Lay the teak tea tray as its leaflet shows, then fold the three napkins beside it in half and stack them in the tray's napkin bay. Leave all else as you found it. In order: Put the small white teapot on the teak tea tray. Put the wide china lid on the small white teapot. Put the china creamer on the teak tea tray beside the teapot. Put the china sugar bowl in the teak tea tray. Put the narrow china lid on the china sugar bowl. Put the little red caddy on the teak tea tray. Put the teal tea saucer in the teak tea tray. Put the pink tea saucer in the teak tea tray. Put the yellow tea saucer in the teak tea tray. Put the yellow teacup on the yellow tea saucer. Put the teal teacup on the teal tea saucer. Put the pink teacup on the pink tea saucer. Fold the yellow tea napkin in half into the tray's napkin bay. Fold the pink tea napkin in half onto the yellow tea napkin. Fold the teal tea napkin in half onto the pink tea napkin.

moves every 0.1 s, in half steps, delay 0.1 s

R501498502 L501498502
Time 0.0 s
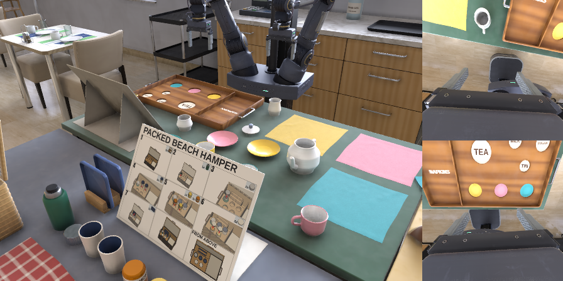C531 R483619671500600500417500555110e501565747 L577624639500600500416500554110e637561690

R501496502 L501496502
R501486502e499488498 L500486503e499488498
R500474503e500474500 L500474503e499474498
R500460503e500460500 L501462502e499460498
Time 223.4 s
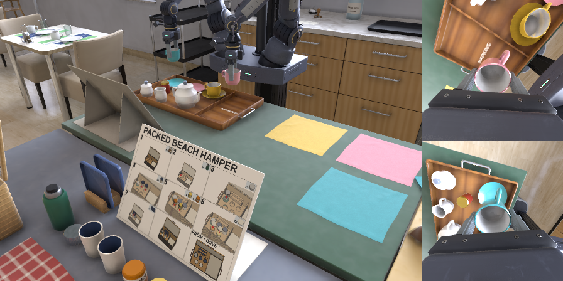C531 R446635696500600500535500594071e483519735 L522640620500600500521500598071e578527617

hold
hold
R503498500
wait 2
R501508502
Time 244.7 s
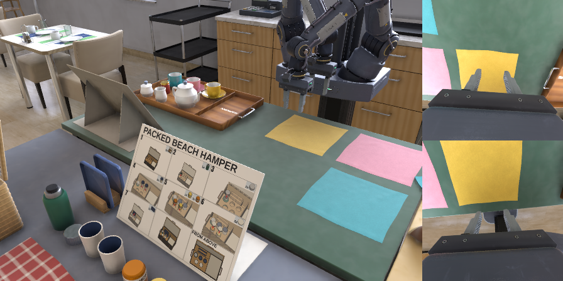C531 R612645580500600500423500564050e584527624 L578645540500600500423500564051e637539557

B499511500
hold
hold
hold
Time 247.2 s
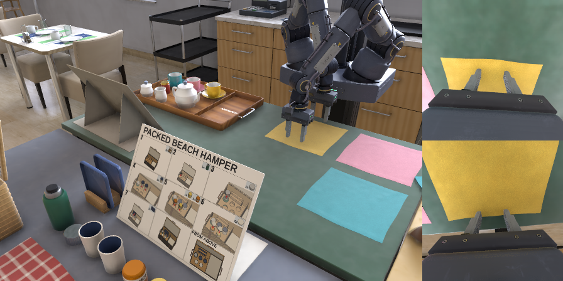C531 R612675579500600500423500564050e597543602 L579675539500600500423500564051e626555550

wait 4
R500502500 L500502500
R500506500 L500506500
R499512498 L499512498
R499516498 L499516498498500501500
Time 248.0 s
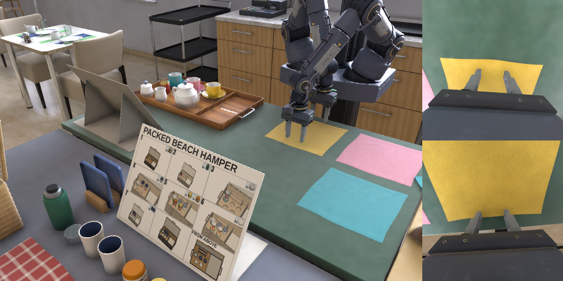C531 R612677579500600500423500564050e597544601 L579677539500600500423500564051e626556550

R497516500 L499514498
R497510500 L498510501
hold
hold
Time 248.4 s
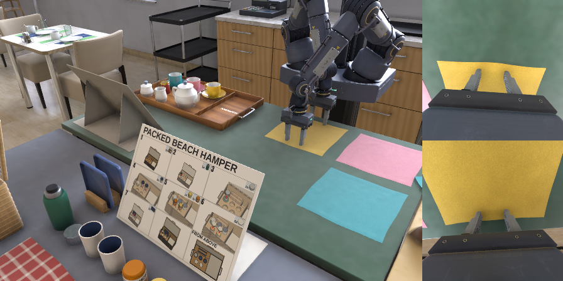C531 R612679578500600500423500564050e597546599 L578679538500600500423500564051e624558550

R501500502
L501498502
hold
R500502503 L501502502
R500504503 L501504502
R500506503 L500506500
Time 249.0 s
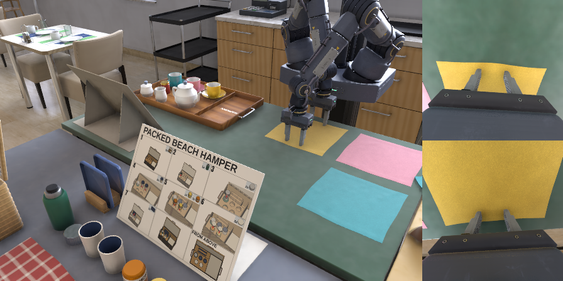C531 R612680578500600500423500564050e598547599 L578680538500600500423500564051e624558550

R501504502 L500506500
R501506502 L501506502500500500497
hold
hold
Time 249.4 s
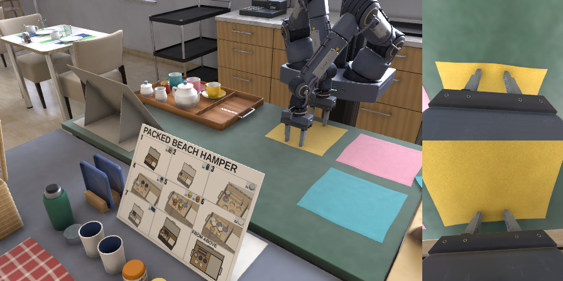C531 R612680578500600500423500564050e598547599 L578680538500600500423500564051e624558550

R501504502 L501506502500500500509
hold
L500504503
hold
R501504502500498500492 L501504502500500500492
hold
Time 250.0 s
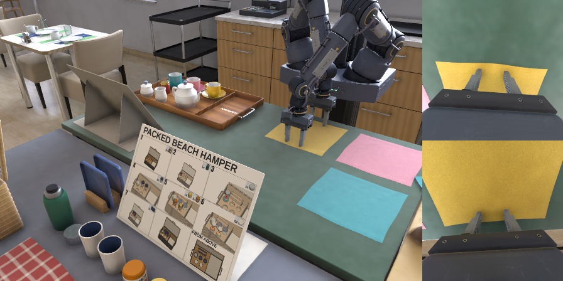C531 R612680578500600500423500564050e597547599 L578680538500600500423500564050e624558550

hold
hold
L501504502500500500504
hold
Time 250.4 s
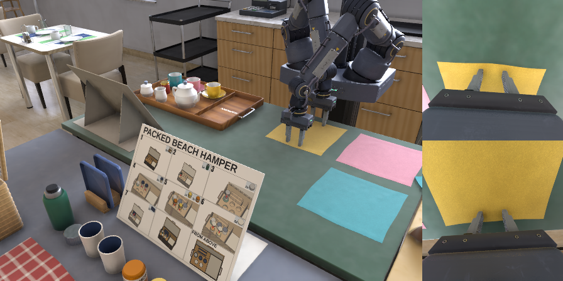C531 R612680578500600500423500563043e597547599 L578680538500600500423500564043e624558550

R500504503500500500496 L500506503500500500496
hold
L500504503500500500495
L501504502
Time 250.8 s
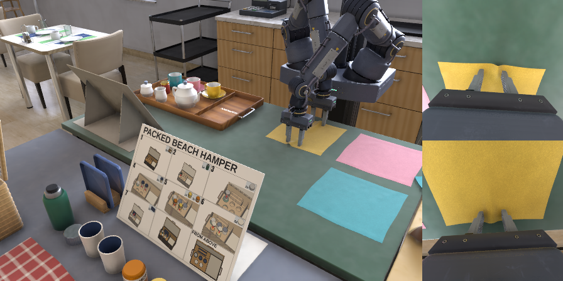C531 R612680578500600500423500563040e597547599 L578680538500600499423500564039e624558550

R500504503500500500492 L501504502500500500493
hold
R501504502498500501495 L501506502500500500495
hold
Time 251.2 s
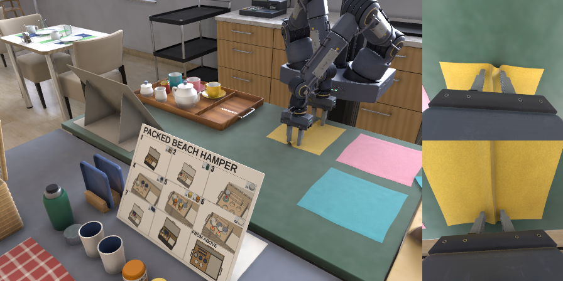C531 R612680578500600500423500563029e597547599 L578680538500600499423500564029e624558550

R501504502500500500494 L501504502500500500493
hold
R500506503500502500494 L501506502500500500495
hold
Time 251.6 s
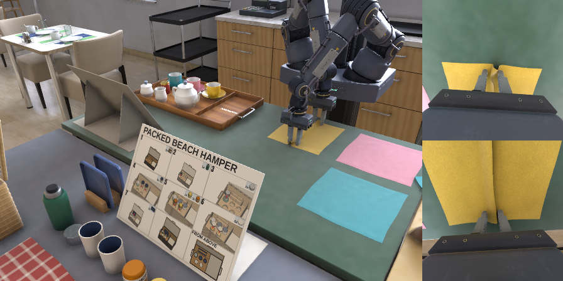C531 R612680578500600500423500564019e597547599 L578680538500600499423500564020e624558550

R500504503500500500493 L501504502500500500493
hold
R500504503500500500496 L501504502500500500495
L501506502
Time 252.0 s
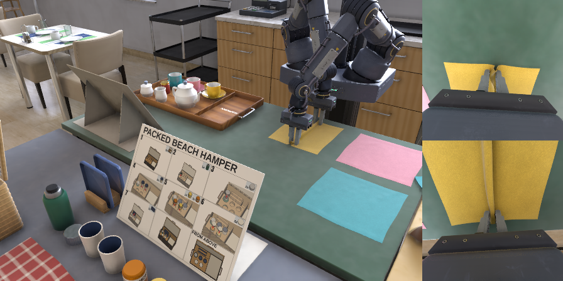C531 R612680578500600500423500564011e597547599 L578680538500600500423500564010e624558550

R501504502500500500494 L501506502500500500496
R501504502500500500494 L501504502
R501506502500500500495
R501504502500500500495
R500504503500500500495 L503506500
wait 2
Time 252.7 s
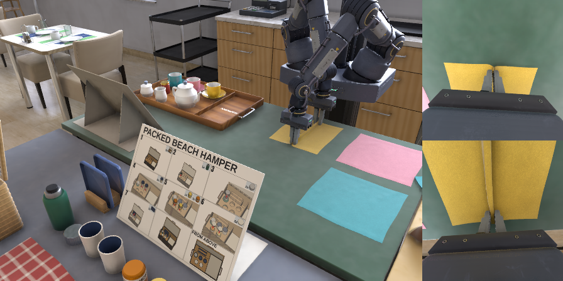C531 R612680578500600500423500564010e597547599 L578680538500600500423500564003e624558550

hold
R501506502
L503504500
R501504502
L503506500
hold
hold
hold
L503504500
hold
hold
L503506500
hold
hold
R500506503
hold
R501504502 L503504500
hold
L503506500
hold
hold
hold
L503504500
R501506502
hold
R501504502 L503506500
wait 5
L503504500
hold
hold
L503506500
hold
hold
R500506503
hold
R501504502
hold
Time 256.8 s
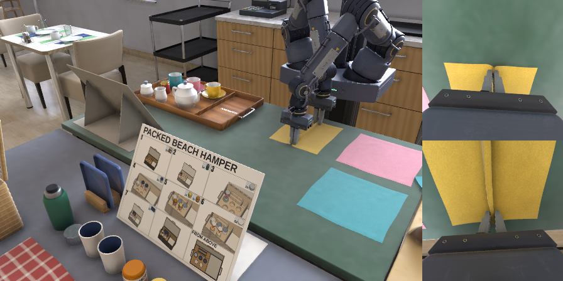C531 R612680578500600500423500564010e597547599 L578680538500600500423500564003e624558549

L503504500
hold
hold
L503506500
hold
hold
R501506502
hold
L503504500
R501504502
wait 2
R500500503 L503500500
R500494503 L503494500
R501486502498500501500 L501486502500500500495
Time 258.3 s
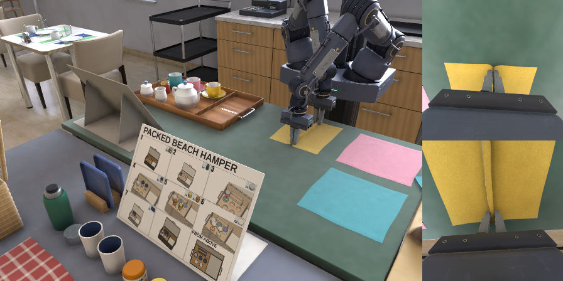C531 R611680578500600500423500564010e597547599 L578680538500600500423500564002e624558550

R503478503 L501478504
R501472502 L501470504
R501466502 L501466502500500497500
R500466503 L500464500
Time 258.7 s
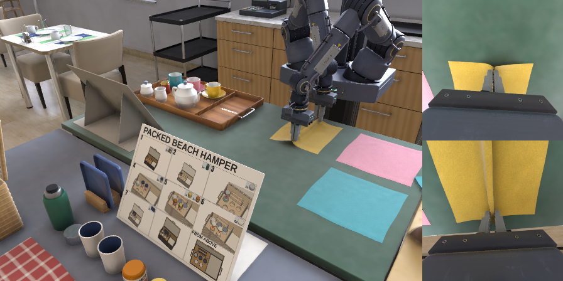C531 R612673578500600499423500564010e596542603 L578673538501600500423500564002e626554550

R500466503 L500466503500500500500
R501464502 L500464503
R501466502 L501466502
R501466502 L501464502
